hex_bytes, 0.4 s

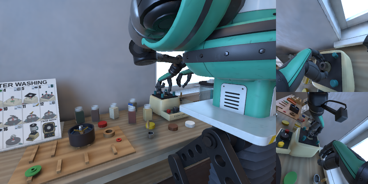R 306 193 942, -26 96 2, -96 -26 6, 10, tips 15 35 124, 21 59 125, 4 60 125, -12 60 122, -27 62 109. L 167 216 865, 0 100 0, 84 0 -55, 40, tips 15 -19 125, 24 -75 126, 6 -74 125, -10 -40 62, -22 -40 56. Base. Camera 343, -1 24 97, 100 3 0

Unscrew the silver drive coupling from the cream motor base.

800800800800800800E5E80080080080080080080080080080080080080080080080E8037EC8017FF8E39298008008008008008008008008008017FF8297FF803812800800800
